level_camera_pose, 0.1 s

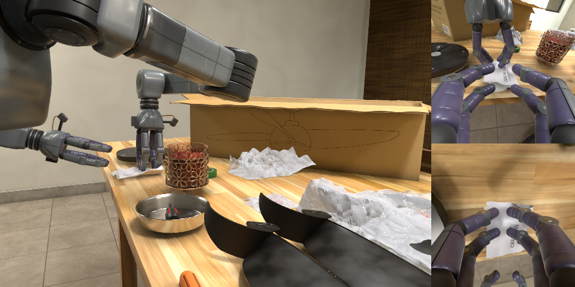R -211 274 1098, 0 98 -18, 40 -16 -90, 12, tips 21 -16 176, 22 16 176, -22 15 176, -22 -15 176. L -336 231 1046, 94 28 20, 23 -11 -97, 30, tips 22 25 176, 22 -24 176, -22 -24 176, -22 24 176. Camera 296, 0 18 98, 100 0 0
R447569525500598482540484410012t500500500i500500500m500500500r500500500 L416558511594528520523489403030t500500500i500500500m500500500r500500500

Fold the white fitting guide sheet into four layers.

R447569525505599484539483409017t500495502 L415557511595528516520489403029t500499499m500499500
